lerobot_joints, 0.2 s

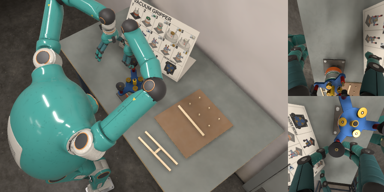R joints 139 33 -81 86 -65 90 68, 436 75 203, 5 1 -100, -97 -25 -5, 31, tips 0 -25 146, 12 23 147, -12 24 146. L joints 127 85 -80 125 -64 92 73, 384 218 164, -1 0 -100, 100 9 -1, 126, tips 0 84 140, 12 -83 141, -12 -83 141. Torso joints 413. Base. Camera 63 -672 1284, 25 44 -86, 87 -50 0
{"right_j1.pos": 138.6, "right_j2.pos": 33.2, "right_j3.pos": -80.8, "right_j4.pos": 86.1, "right_j5.pos": -65.2, "right_j6.pos": 90.3, "right_j7.pos": 68.3, "right_grip.pos": 25, "right_thumb_x.pos": 0.0, "right_thumb_y.pos": -24.6, "right_thumb_z.pos": 145.5, "right_index_x.pos": 11.5, "right_index_y.pos": 23.4, "right_index_z.pos": 146.6, "right_middle_x.pos": -11.5, "right_middle_y.pos": 24.0, "right_middle_z.pos": 146.3, "left_j1.pos": 126.7, "left_j2.pos": 85.4, "left_j3.pos": -79.9, "left_j4.pos": 125.2, "left_j5.pos": -64.5, "left_j6.pos": 91.5, "left_j7.pos": 72.6, "left_grip.pos": 100, "left_thumb_x.pos": 0.0, "left_thumb_y.pos": 83.8, "left_thumb_z.pos": 140.3, "left_index_x.pos": 11.5, "left_index_y.pos": -82.9, "left_index_z.pos": 141.3, "left_middle_x.pos": -11.5, "left_middle_y.pos": -82.9, "left_middle_z.pos": 141.2, "t1.pos": 412.6, "forward.pos": 0.0, "left.pos": 0.0, "turn_left.pos": 0.0}

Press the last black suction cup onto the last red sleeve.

{"right_j1.pos": 138.3, "right_j2.pos": 32.7, "right_j3.pos": -81.0, "right_j4.pos": 86.5, "right_j5.pos": -65.4, "right_j6.pos": 89.7, "right_j7.pos": 69.0, "right_grip.pos": 13, "right_thumb_x.pos": 0.0, "right_thumb_y.pos": -18.3, "right_thumb_z.pos": 143.7, "right_index_x.pos": 11.5, "right_index_y.pos": 17.9, "right_index_z.pos": 145.0, "right_middle_x.pos": -11.5, "right_middle_y.pos": 18.5, "right_middle_z.pos": 144.8, "left_j1.pos": 126.7, "left_j2.pos": 85.4, "left_j3.pos": -79.9, "left_j4.pos": 125.2, "left_j5.pos": -64.5, "left_j6.pos": 91.5, "left_j7.pos": 72.6, "left_grip.pos": 100, "left_thumb_x.pos": 0.0, "left_thumb_y.pos": 84.3, "left_thumb_z.pos": 140.6, "left_index_x.pos": 11.5, "left_index_y.pos": -82.3, "left_index_z.pos": 141.5, "left_middle_x.pos": -11.5, "left_middle_y.pos": -82.6, "left_middle_z.pos": 141.6, "t1.pos": 412.6, "forward.pos": 0.0, "left.pos": 0.1, "turn_left.pos": 0.0}
